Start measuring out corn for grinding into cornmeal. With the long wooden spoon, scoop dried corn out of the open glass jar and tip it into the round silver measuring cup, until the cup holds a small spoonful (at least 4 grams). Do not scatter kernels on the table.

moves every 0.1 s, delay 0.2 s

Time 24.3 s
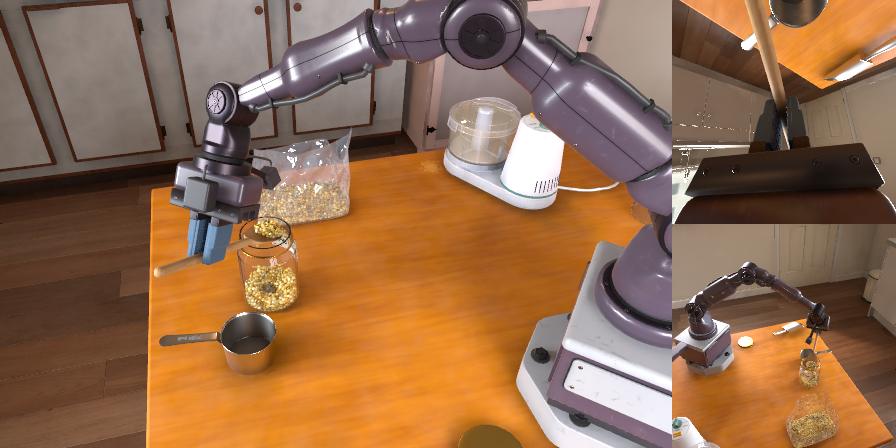C539 R462618378479588457592504462011e538544378

R498500495
R499499495
R499498497499500500500
hold
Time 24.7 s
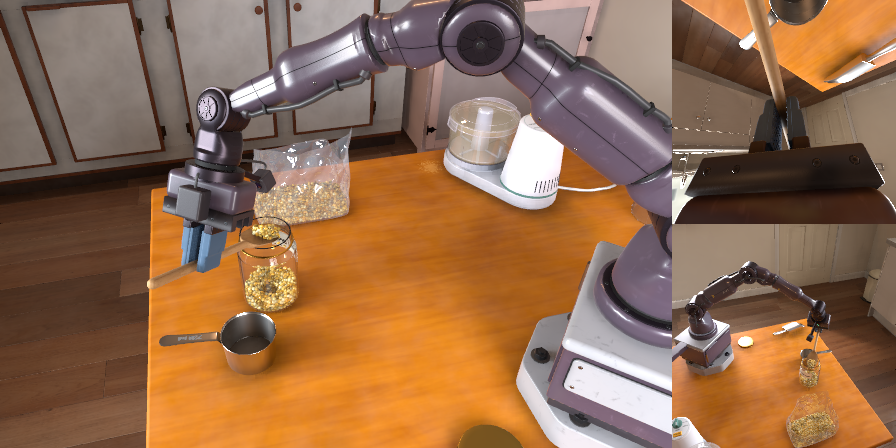C539 R461618376480589459592504462011e537544376

R500500500
hold
hold
hold
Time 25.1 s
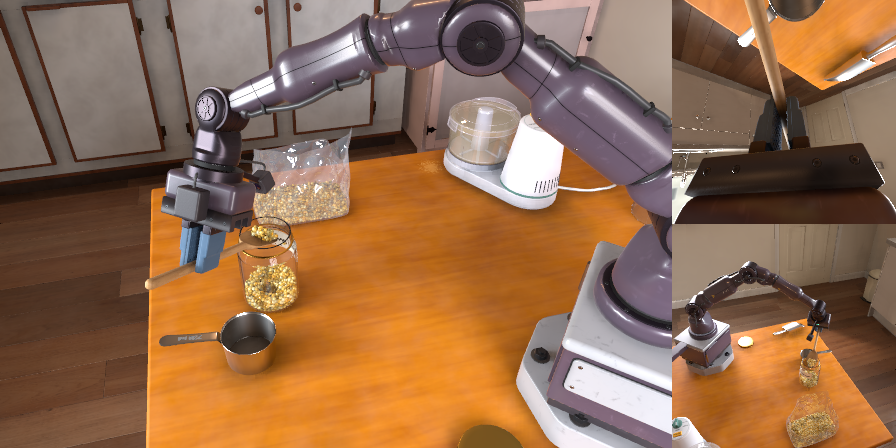C539 R461618375480589459592503462011e537544376

hold
hold
hold
R500501499502500499500
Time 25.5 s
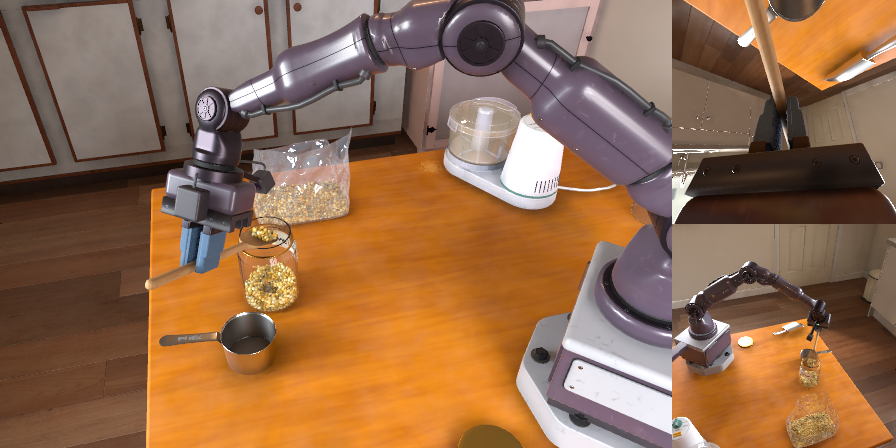C539 R461618375480589459592503462011e537544376

R499503498503500499500
R498506496506500498500
R498509494509500496500
R497513492512500495500
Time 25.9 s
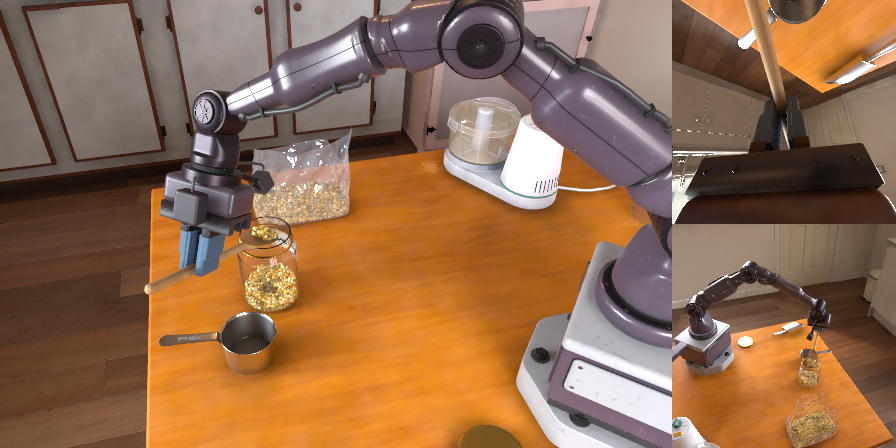C539 R461619374481590462592503462011e537544375

R497516493515500495500
R498517493516500494500
R498516493516500494500
R498511492514500495500
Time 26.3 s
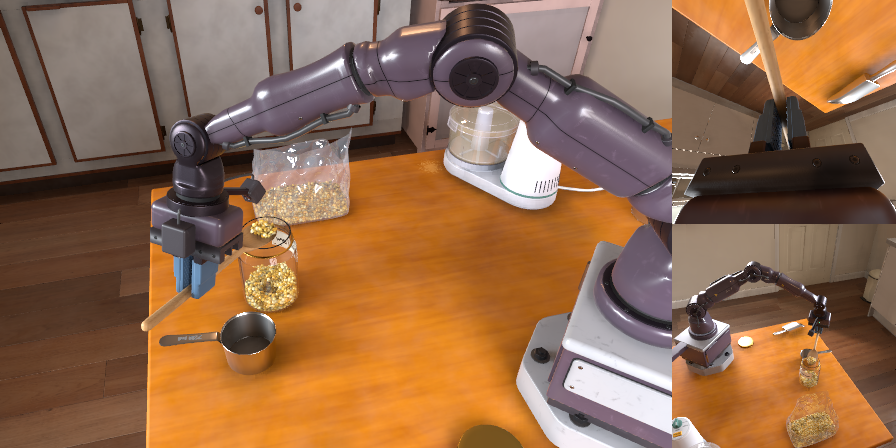C539 R459625371488597480593504463011e533548367

R497505490511500496500
R497501483506500497500
R497501475503500498500
R495505470501500500500
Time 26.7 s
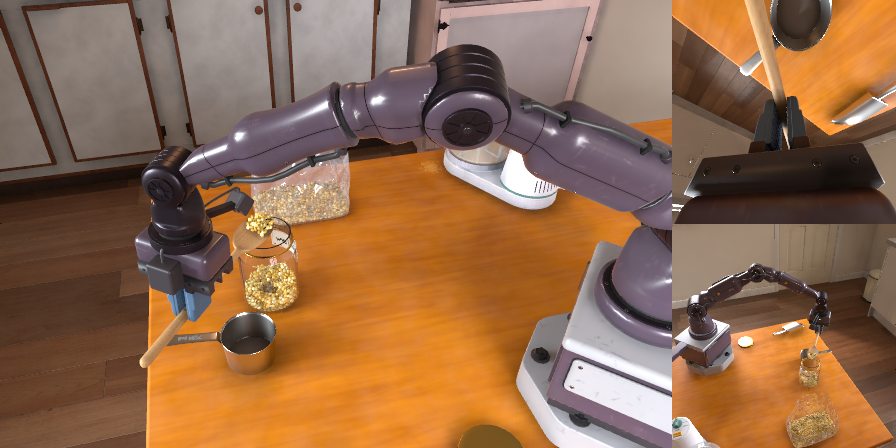C539 R458629367496600499593504463011e530553358

R495510467
R495515467498500501500
R495519470
R495522473499500500500
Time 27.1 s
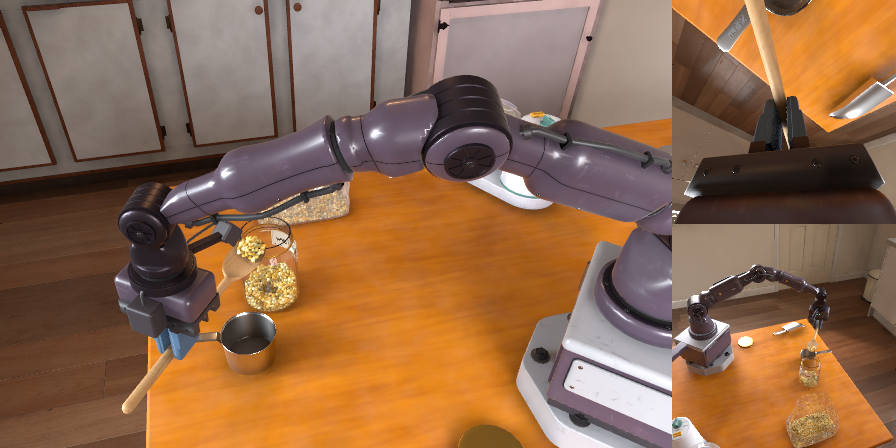C539 R456632354496600500593504463011e529557351

R496524475499500500500
R496523479499500501500
R496520483499500501500
R498515488
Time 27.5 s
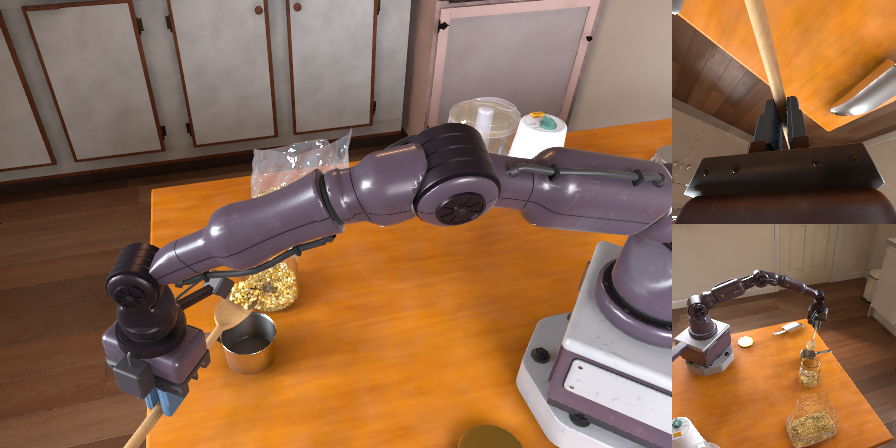C539 R454642342496600498593503463011e527565347

R500510494499500500500
R500504497
hold
hold
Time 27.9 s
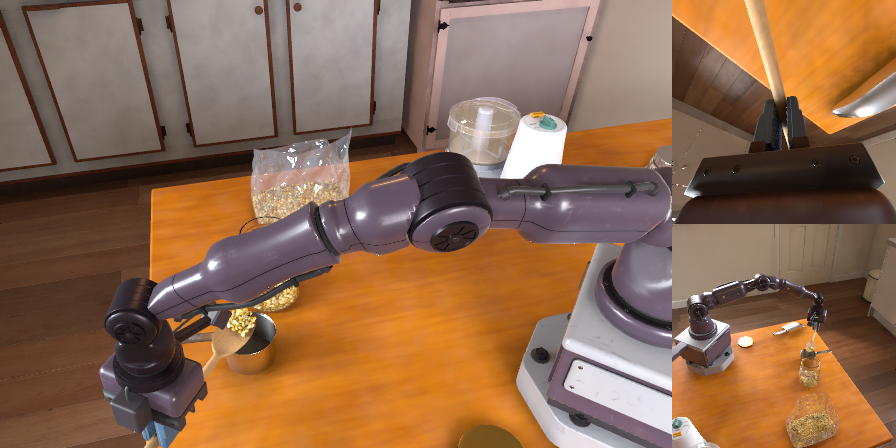C539 R454648338495600497593503463011e526571345

hold
R500500501
hold
hold
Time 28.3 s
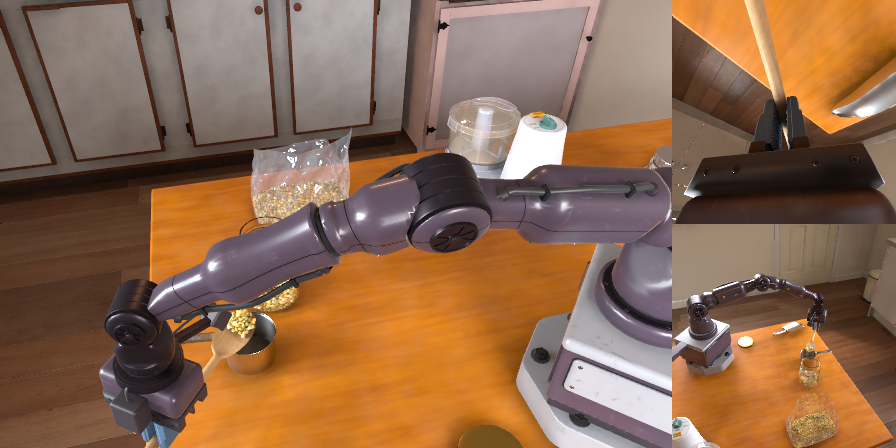C539 R454648338495600496593503463011e526571345

R500499500498500501500
R500496499494500502500
R501492500491500504500
R501488502488500505500
R502484504485500506500
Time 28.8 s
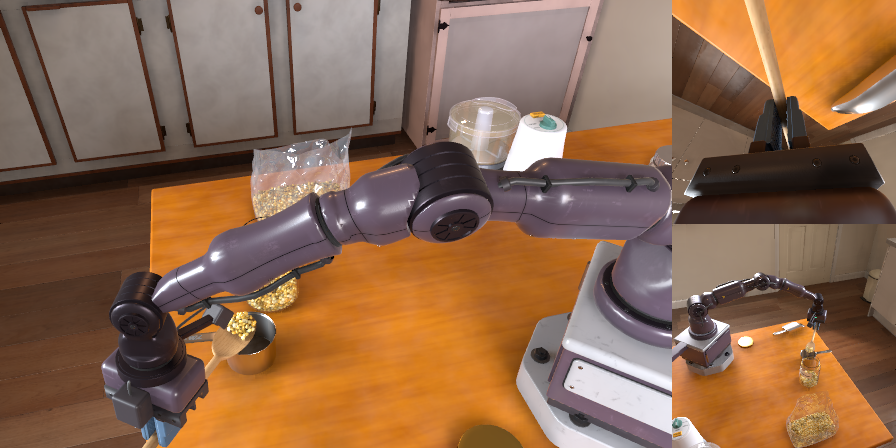C539 R454647338493599490593503463011e526569346

R503481506483500506500
R504478507483500506500
R504477509483500507500
R504478511483500507500
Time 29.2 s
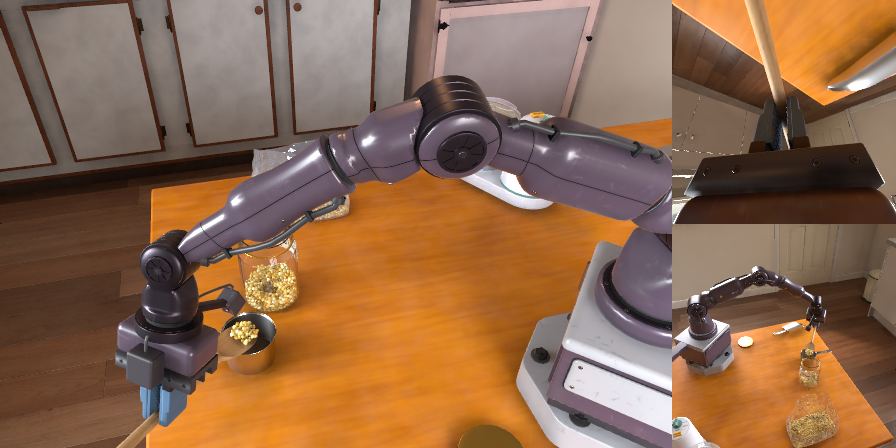C539 R455639340484593468593503462011e528559355

R505478513483500506500
R505478514483500506500e509489530
R506479516483500507500
R507479518483500507500
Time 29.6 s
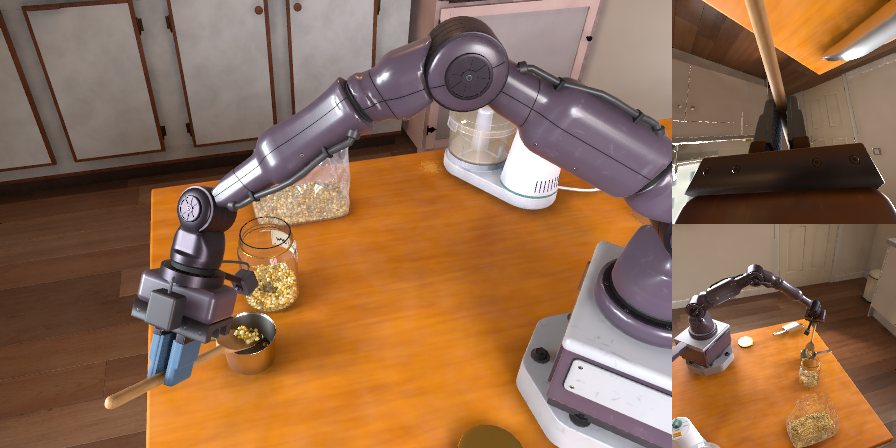C539 R457629344474580445592503461011e532550370

R508480519483499507500
R508481521483499507500
R509484522484500506500
R508487520486500505500
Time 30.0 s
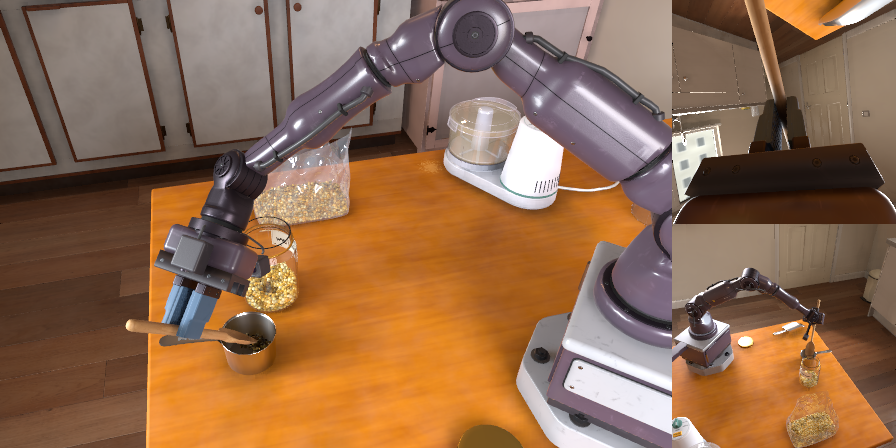C539 R460620352467560427592503461011e537547384

R506490516489500504500
R504494511492500503500
R503497505
R501499502498500500500
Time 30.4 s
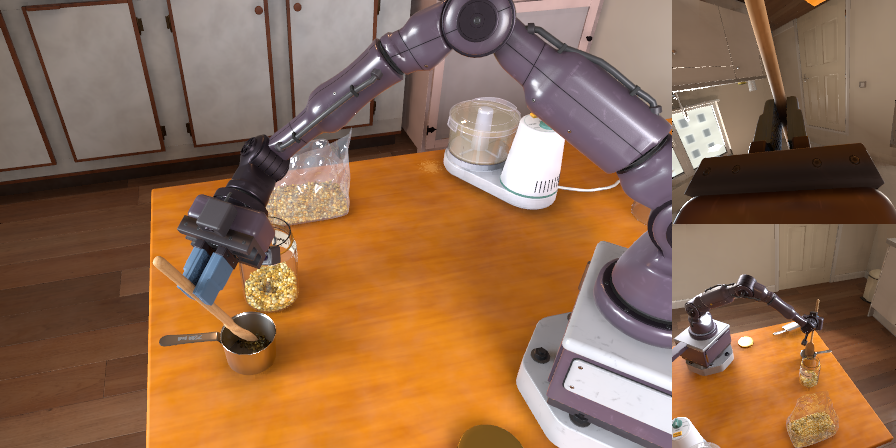C539 R463615360463542417592502460011e541549395

hold
R500500500500500500500
hold
R500498499501500500500
R500494497502500500500
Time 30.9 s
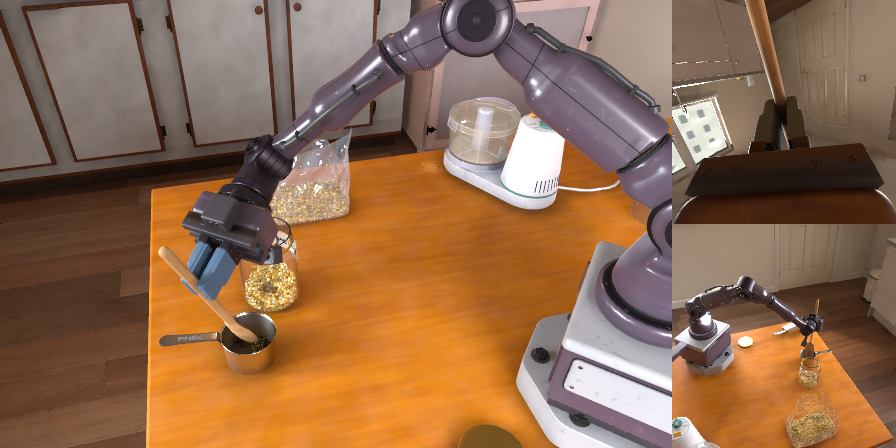C539 R463614361463539416592502460011e541550396

R500490496503500499500
R500487495505501497500
R503488498508503496500
R510494504510505496500
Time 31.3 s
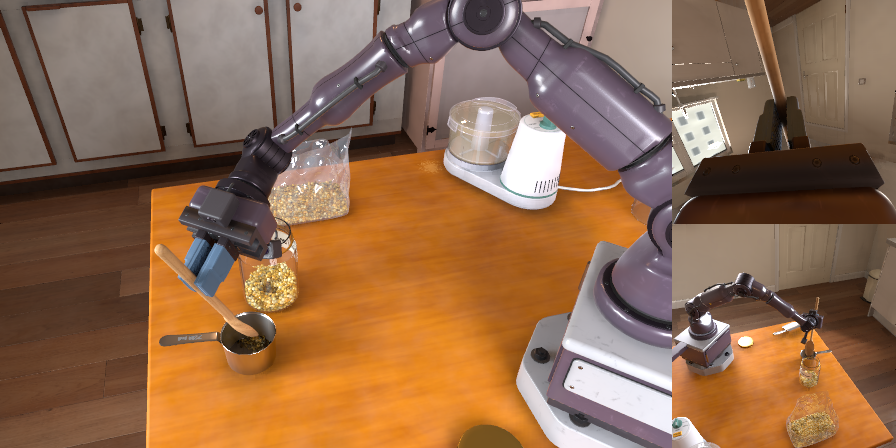C539 R463611360463543418592502460011e542547395

R519503512511507495500
R527513519512509493500
R533519524513510492500
R536521526513510492500
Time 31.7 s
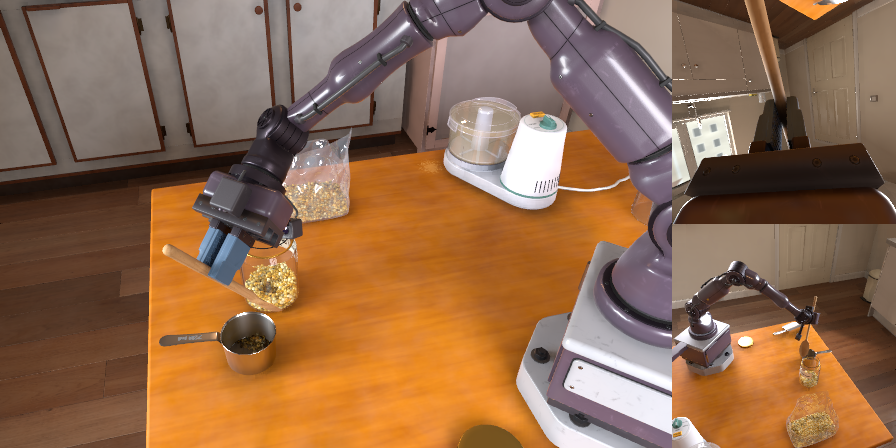C539 R469610363460557429588502452011e547538390

R536522526513510492500
R536523527512510491500
R536523528512511491500
R537524528511511490500
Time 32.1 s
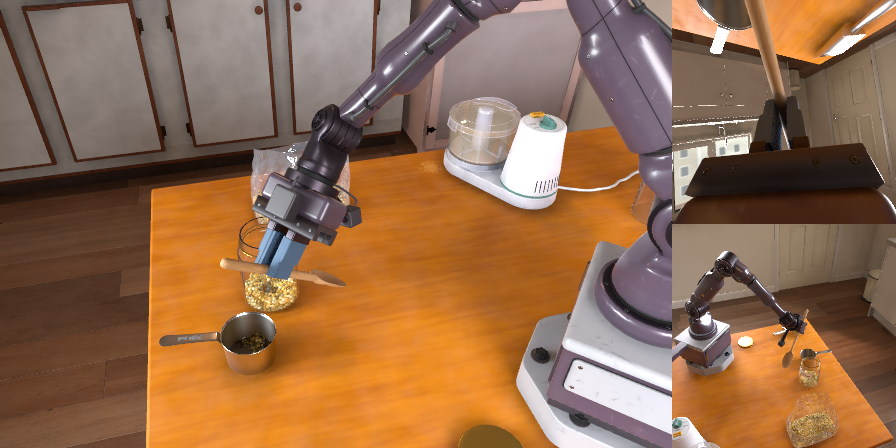C539 R485620374458574448579503439011e555530387

R537524528511510490500
R537524528511510489500
R537525527510511489500
R538525526509511488500
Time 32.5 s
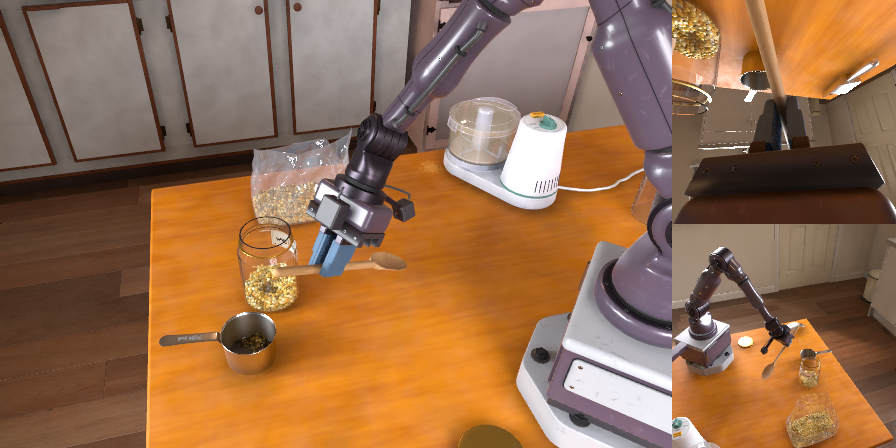C539 R501630387463587468569503428011e560527386

R538526525509510488500
R538526524509510488500
R538527524509511487500
R537529524508511487500
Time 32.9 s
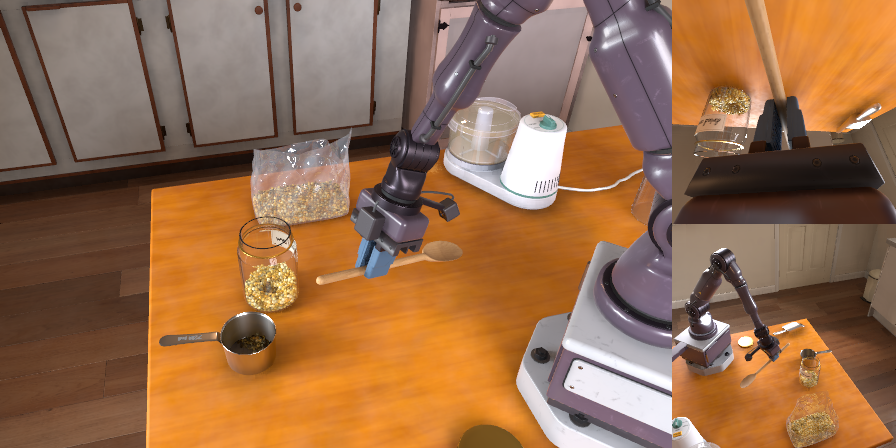C539 R518642398475596486557503418011e559527386

R534531522506510488500
R528532519504508489500
R520530514503506491500
R513527508501504494500
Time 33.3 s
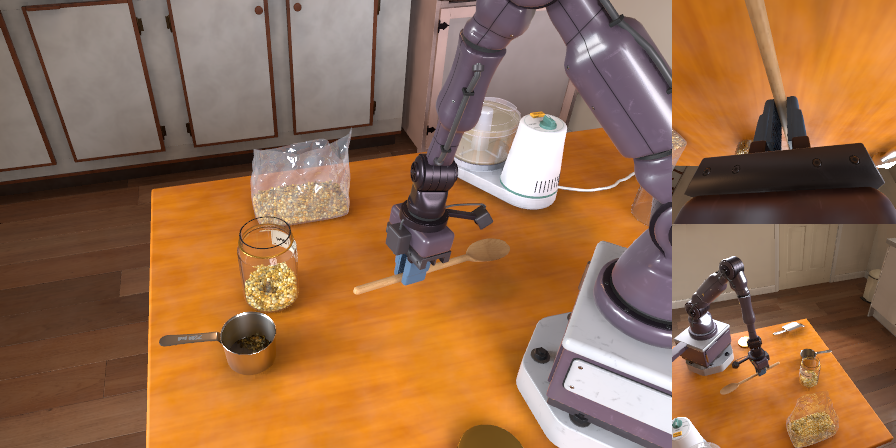C539 R533655408492600499544502410011e552533389

R507521504500503497500
R502513502
R499508500
R499504500
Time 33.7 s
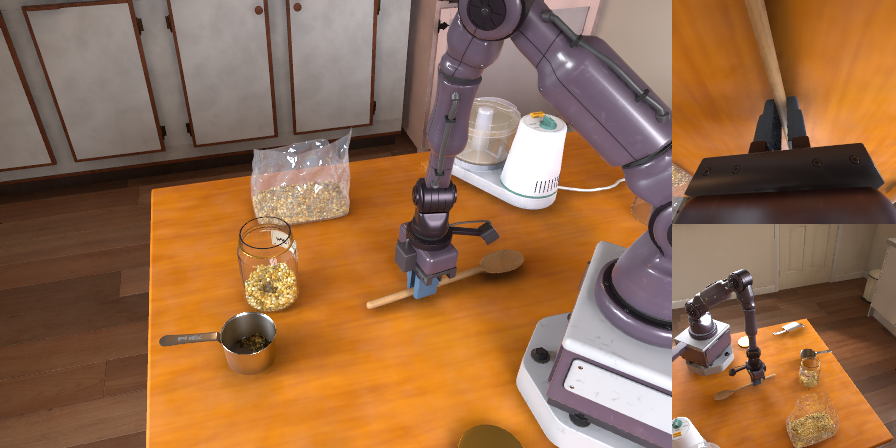C539 R538665412500600500539500408011e545543395

R500502500
hold
hold
R500502500499500499540
R500502500499500499540
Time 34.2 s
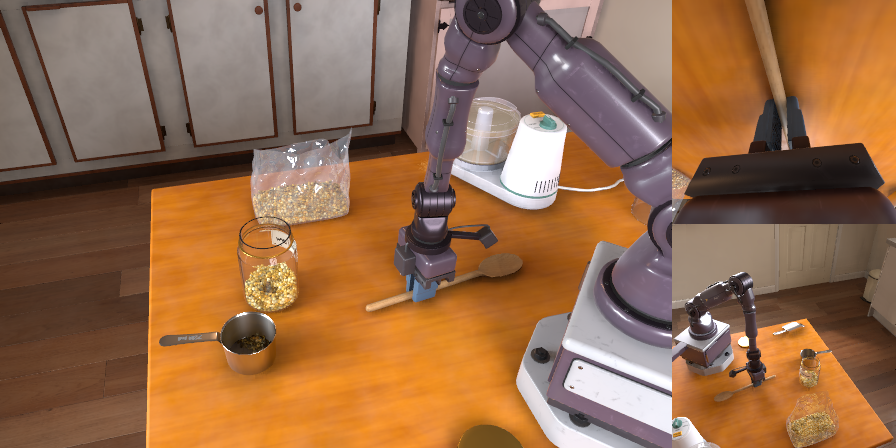C539 R538667412500600501539501408011e545545396

R500501500500500500540
R500500500501500500540
R500501500500500500540
R500500500500500500521
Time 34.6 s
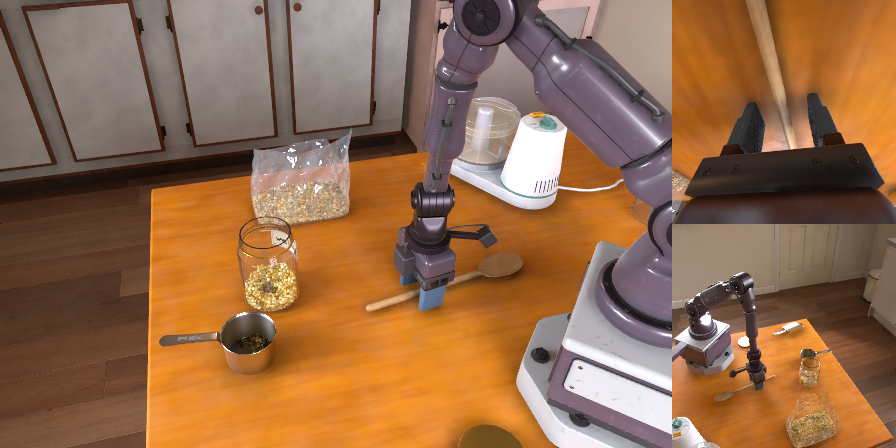C539 R538667412500600500539500408062e544545396

hold
hold
R500498500
R500493500
R499488499500498500500
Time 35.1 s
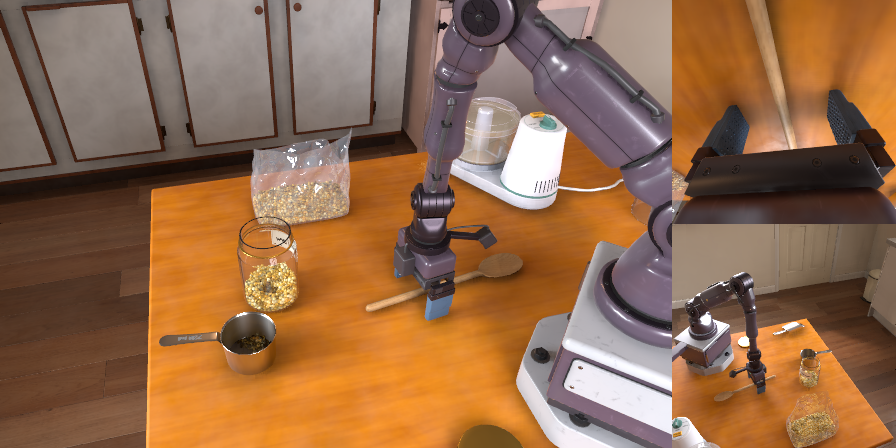C539 R538667412500600500539500408094e544545396

R497483499500494500500
R495480499500488501500
R492480499500481502500
R489484500501475502500
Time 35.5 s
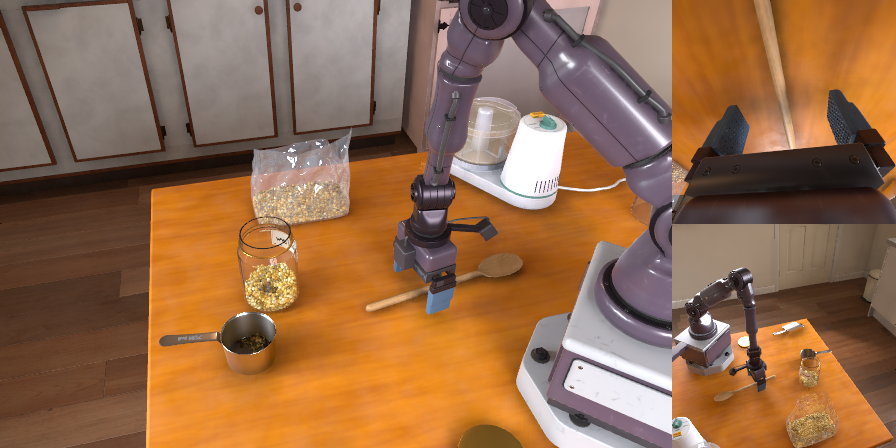C539 R537662412500600500542500409094e545541392

R487487499502470502500
R486489499502468503500
R485489499503467503500
R484489499504467502500
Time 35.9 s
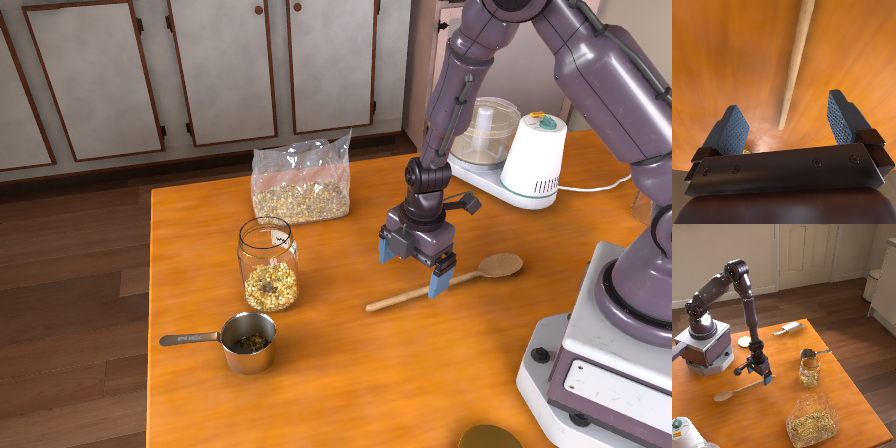C539 R533655411497600501572503430094e549536388

R484489500504467502500
R484488500504468502500
R484488500505468502500
R484489500506467502500
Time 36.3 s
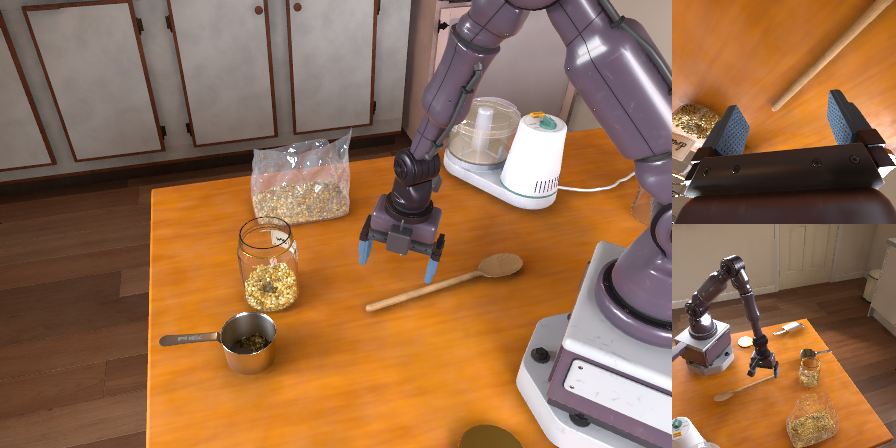C539 R526650411492600503596509475094e552533387

R483489500506468502500
R483488499507468502500
R483488499508468502500
R482489500509468502500
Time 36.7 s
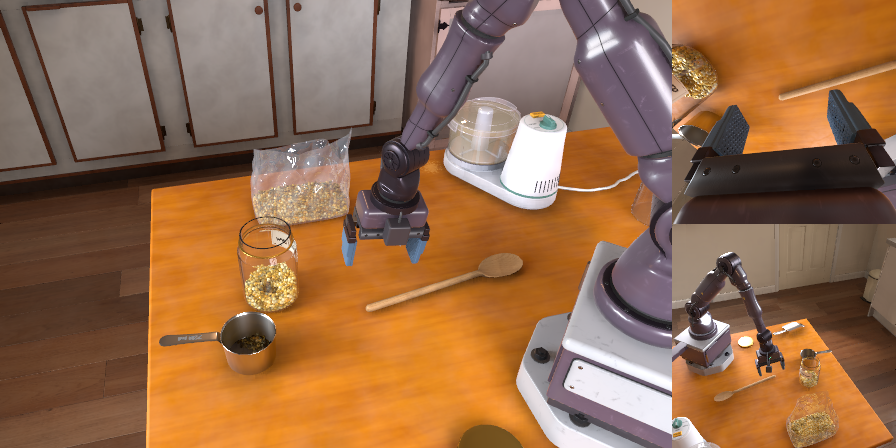C539 R519645411486599506596512524094e554530386

R483489500510469503500
R482487499511471504500
R478485499511473506500
R471482499512478509500
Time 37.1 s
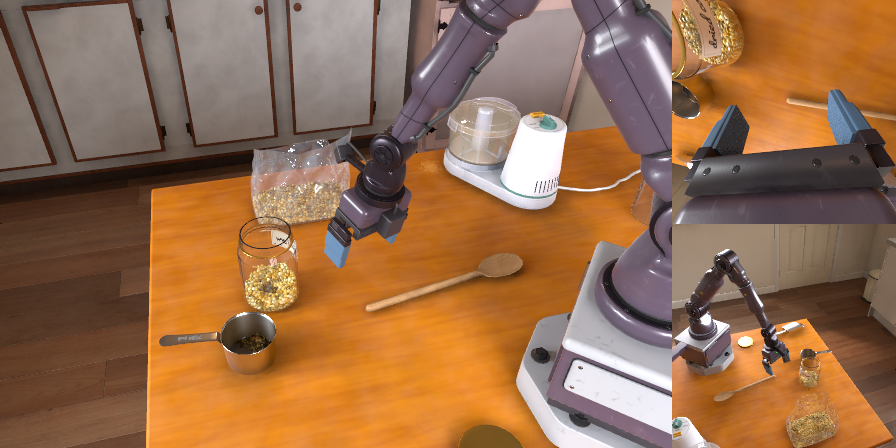C539 R511640411479597512573508568094e556529385

R464478500512484513500
R457478500511489516500
R454482501509493516500
R457490502506496514500
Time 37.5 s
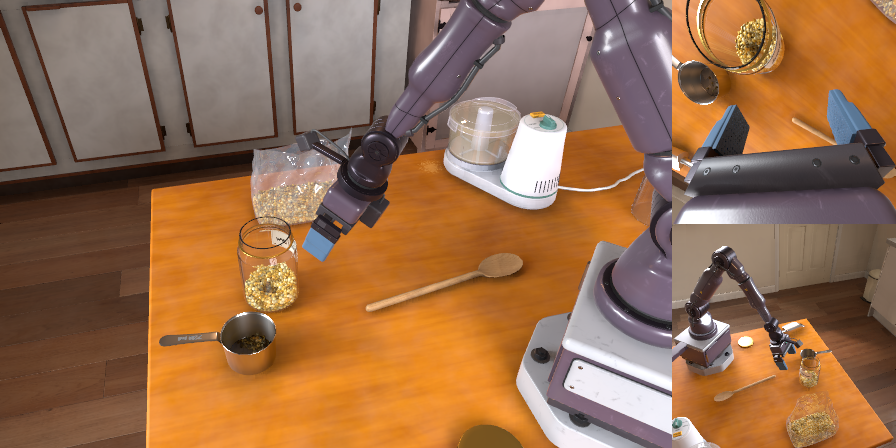C539 R499632410461590519545501589094e558527383

R464497504504497510500
R474503504502499506500
R485505503
R493505503500500501500
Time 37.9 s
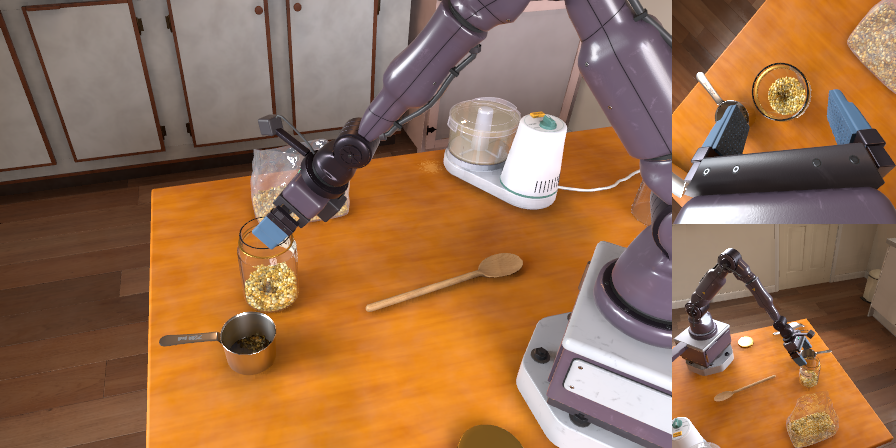C539 R480627411442578524537499593094e552530382

hold
hold
hold
R499502500
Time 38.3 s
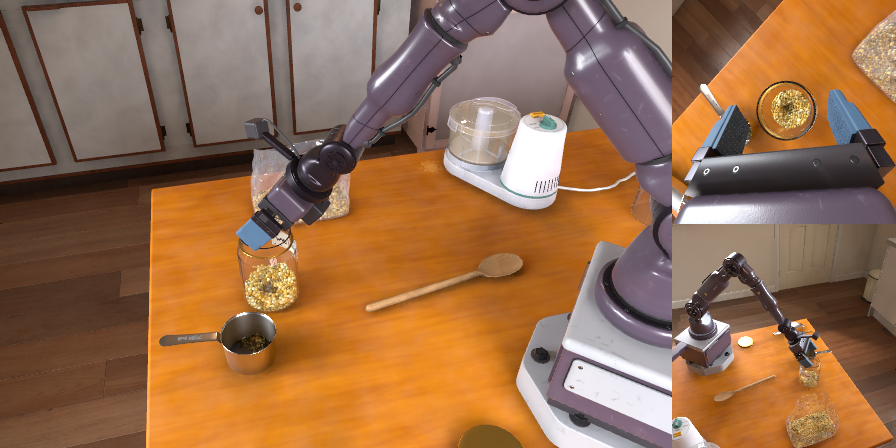C539 R476629413440576524537500593094e549533383

R497505501
R496508502
R495509502
R494510502
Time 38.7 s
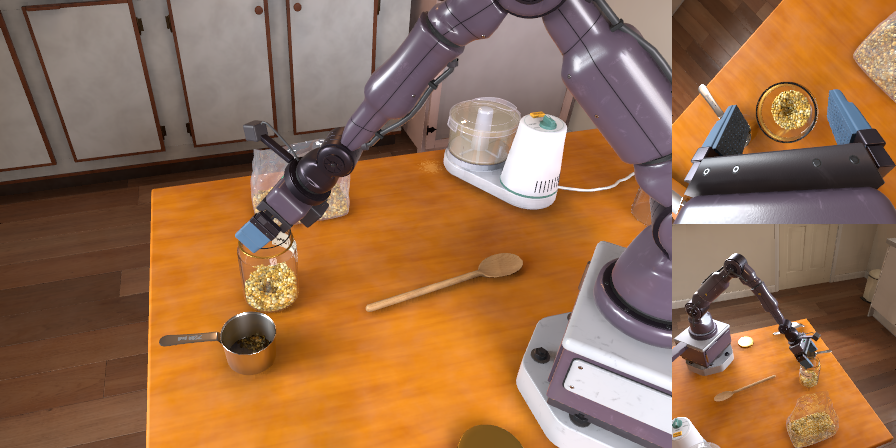C539 R475630413440576524537500593094e549534383

R495509502
R497506501
R498503501
hold
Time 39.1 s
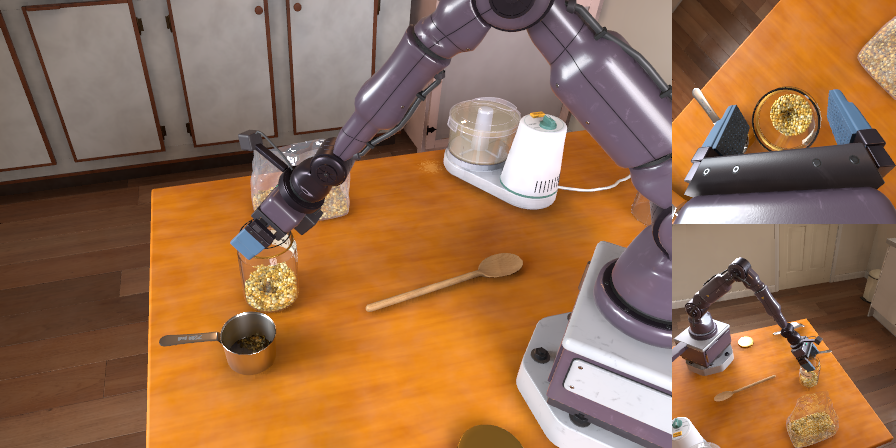C539 R473634414440576524537500593094e545537384

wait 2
R500500500500500500460
R500500500500500500460
R500500500500500500460
R501500500500500500460
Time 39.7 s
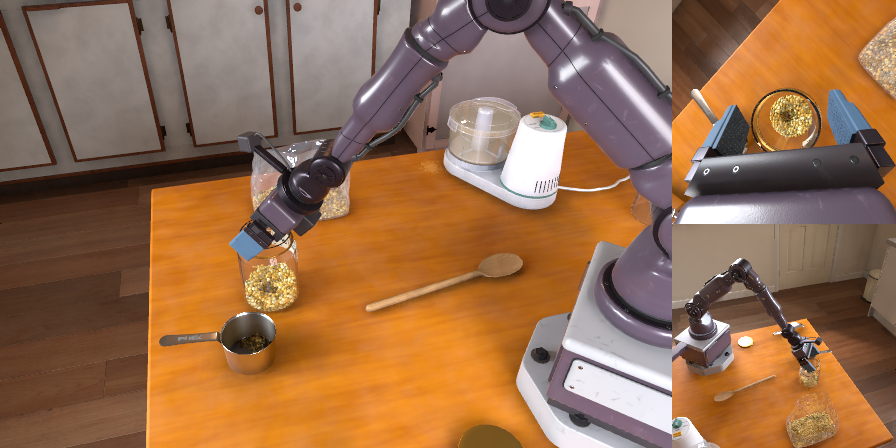C539 R473634414440576524537500593094e545538384

R501500500500500500490
R500500500500500500490
R500500500500500499490
hold
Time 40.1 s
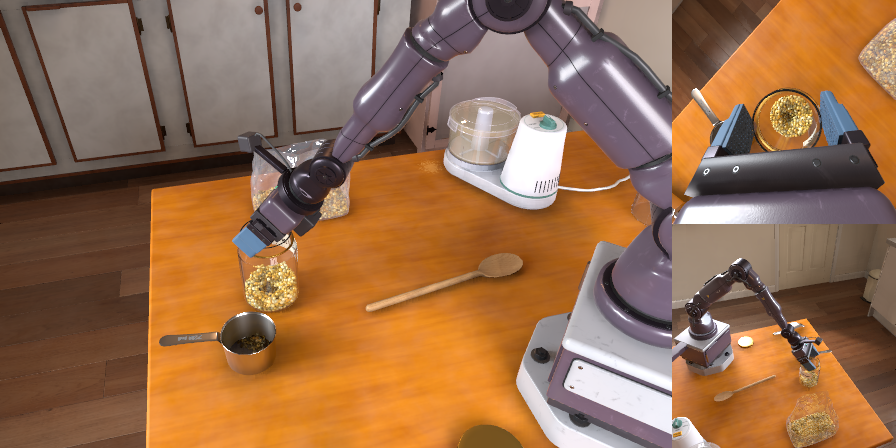C539 R473634414440576524537500593078e545538384

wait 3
R500498501
R498496502
R492492505
R485490508500501501500
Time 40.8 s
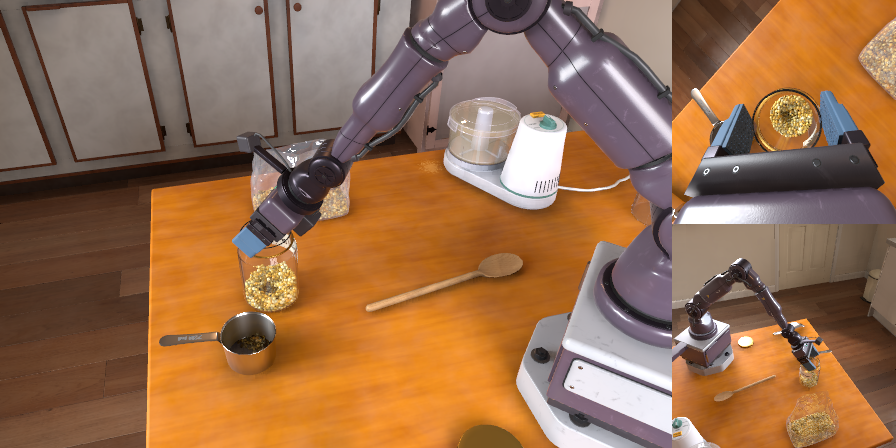C539 R473634414441577524537500593078e545538384

R477489512
R470491515
R467495517500501501500
R467499516
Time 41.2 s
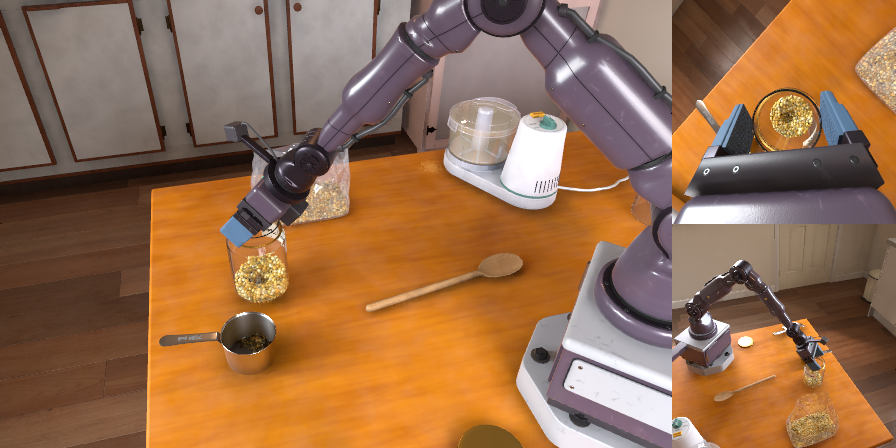C539 R467631417441577524538500593078e544539386

R472503515
R479506513
R486507509
R492506504
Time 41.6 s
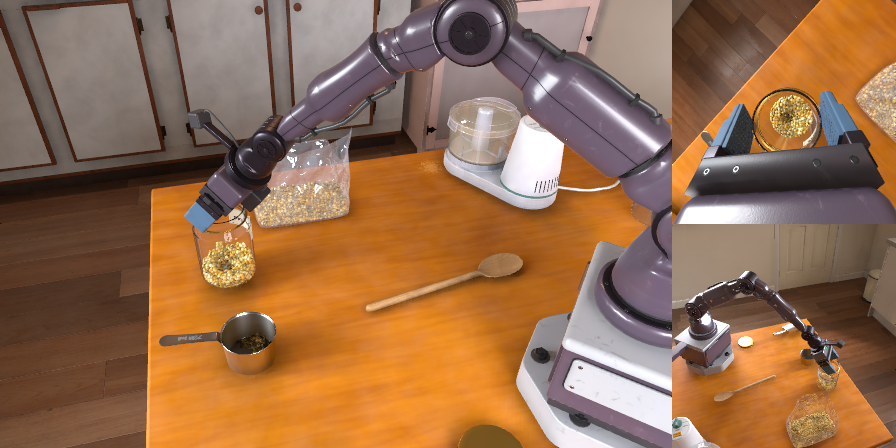C539 R453631424441577525539500592078e538549390

R497504501500501500500
R500502500
hold
hold
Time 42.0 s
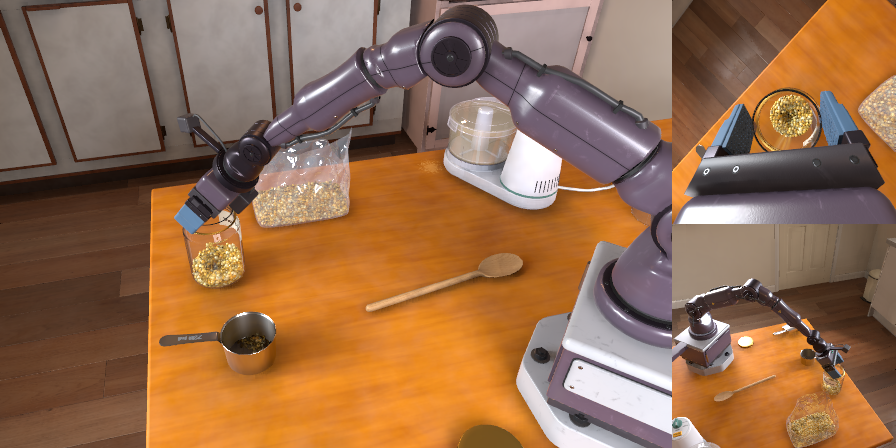C539 R449634427441576525539500592078e535555391

hold
hold
R500500500500500499516
R500501501
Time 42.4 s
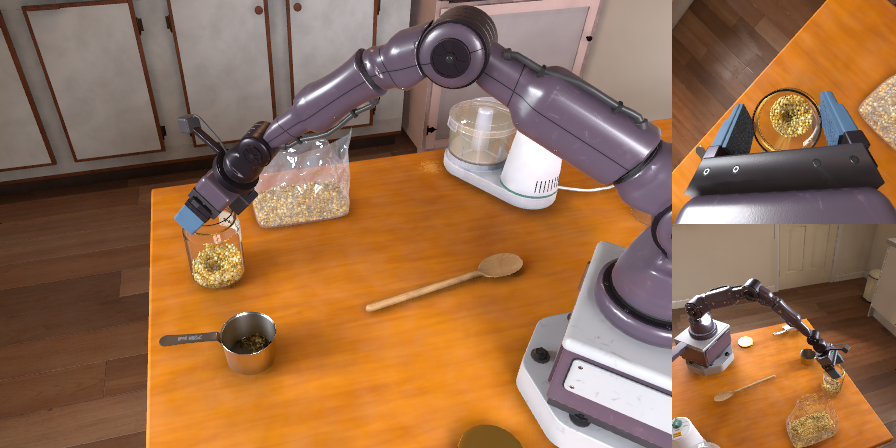C539 R449634427440576525539500592078e535555391

hold
hold
hold
R501498499
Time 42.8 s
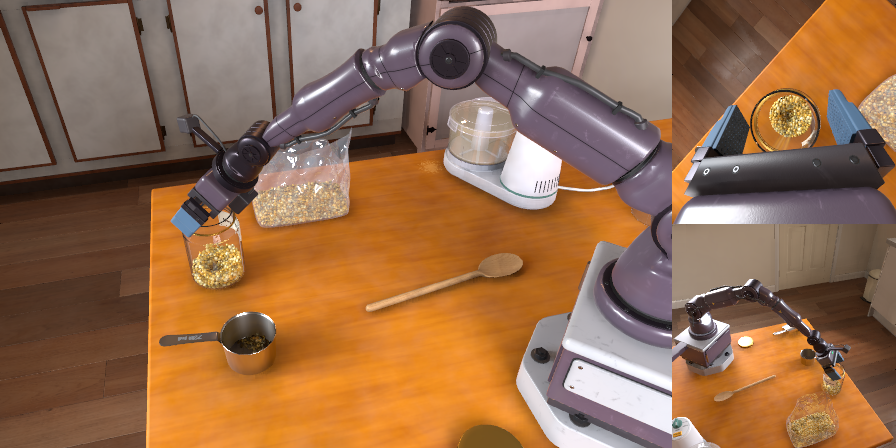C539 R449635427441577525539500592094e535555391

R502495499
R504490498
R506483497
R508476496
R511469495
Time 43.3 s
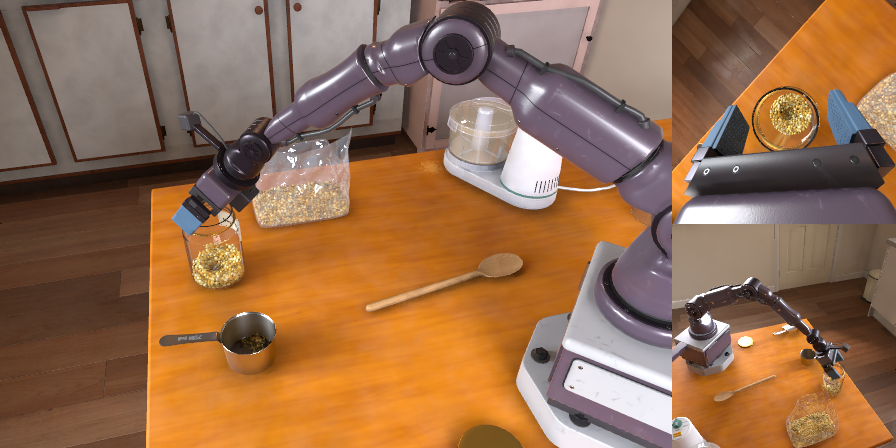C539 R450632427441577525539500592094e536553391

R513464495
R514462495
R513463495
R512467495
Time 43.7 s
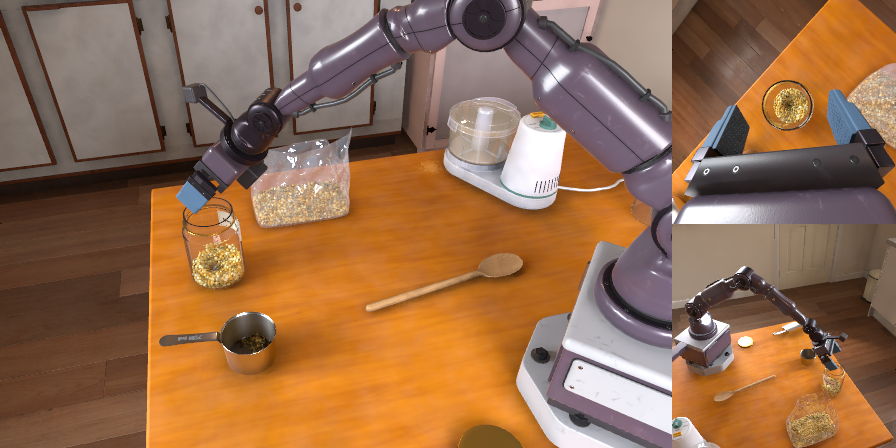C539 R454619425441577525539500592094e542542388

R508475496
R505484498
R503492499
hold
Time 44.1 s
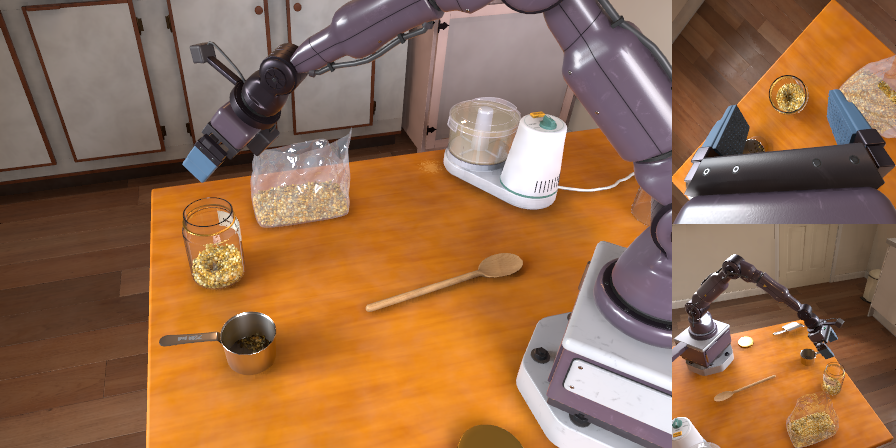C539 R459605423441577525539500592094e550533385

hold
R500500500
hold
hold
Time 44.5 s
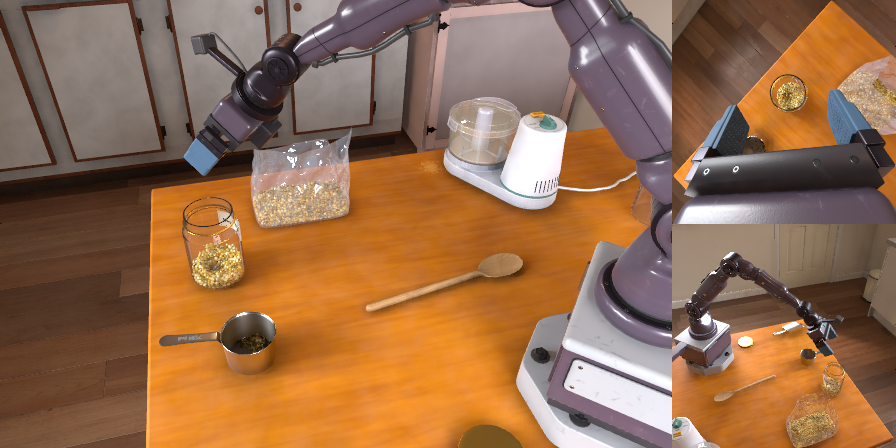C539 R460603422441577525539500592094e551532385

hold
hold
hold
hold
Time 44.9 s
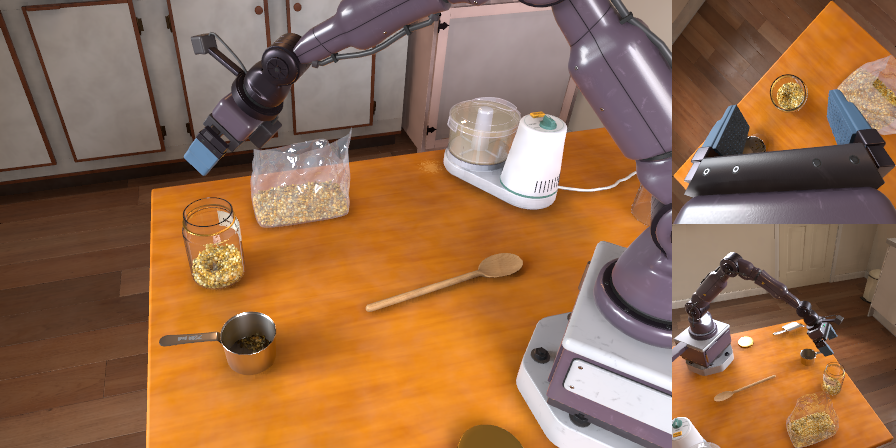C539 R460603422441577525539500592094e551532385

hold
hold
hold
hold
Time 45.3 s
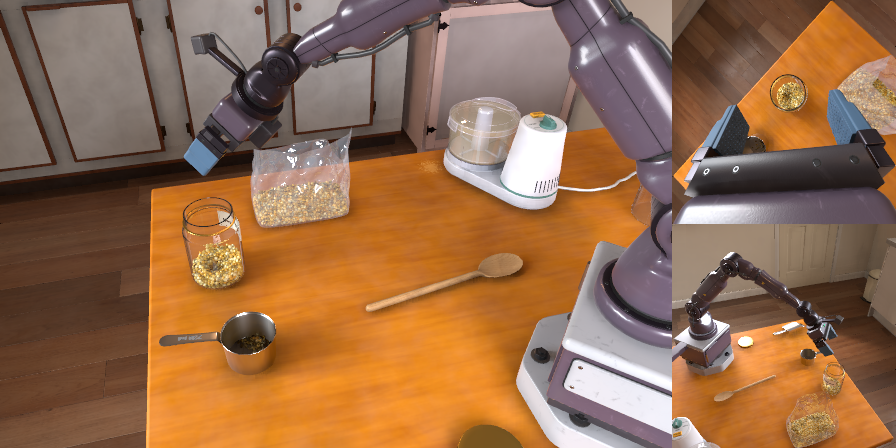C539 R460603422441577525539500592094e551532385

done
